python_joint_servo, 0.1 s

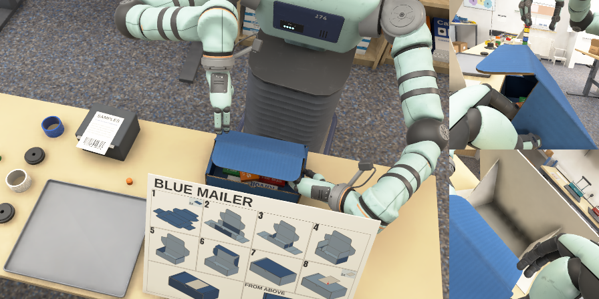R joints 100 56 -44 108 109 -113 94, 569 -87 992, -2 7 -100, 97 24 0, 39, tips 12 13 105, 18 65 105, 4 65 105. L joints 75 42 -31 66 157 -110 25, 564 100 868, -72 -39 -58, -45 89 -4, 0, tips 13 -31 104, 18 -43 105, 2 -44 105. Torso joints 106. Base. Camera 1088 84 1717, -52 -17 -84, -34 94 2
right.servo_j([1.746, 0.978, -0.764, 1.888, 1.895, -1.975, 1.646])
right.gripper.move(0.039)
right.move_thumb(0.012, 0.013, 0.105)
right.move_index(0.018, 0.065, 0.105)
right.move_middle(0.004, 0.065, 0.105)
left.servo_j([1.311, 0.736, -0.543, 1.154, 2.736, -1.922, 0.440])
left.gripper.move(0.000)
left.move_thumb(0.013, -0.031, 0.104)
left.move_index(0.018, -0.043, 0.105)
left.move_middle(0.002, -0.044, 0.105)
torso.move(0.106)
base.move(0.000, 0.000, 0.000)

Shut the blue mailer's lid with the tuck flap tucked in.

right.servo_j([1.849, 0.868, -0.885, 1.855, 1.868, -2.057, 1.845])
right.move_index(0.017, 0.065, 0.105)
left.servo_j([1.308, 0.734, -0.543, 1.154, 2.731, -1.918, 0.438])
left.move_thumb(0.014, -0.042, 0.101)
left.move_index(0.017, -0.038, 0.104)
left.move_middle(0.004, -0.036, 0.101)
